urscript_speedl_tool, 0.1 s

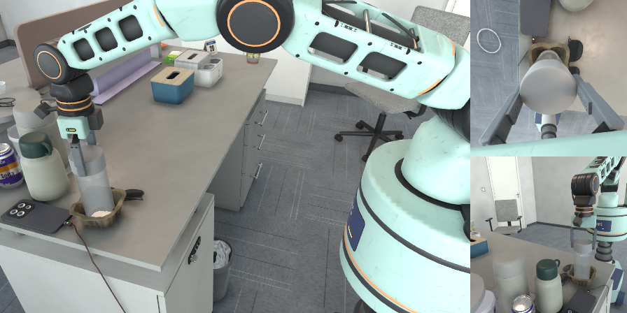R -307 445 617, -1 100 0, -5 0 100, 71. Camera 613, 3 56 83, 100 -5 0

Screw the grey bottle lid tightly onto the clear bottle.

speedl(in_tool([0.000, 0.000, 0.000, 0.00, 0.00, 0.00]), a=5)
rq_move(0)
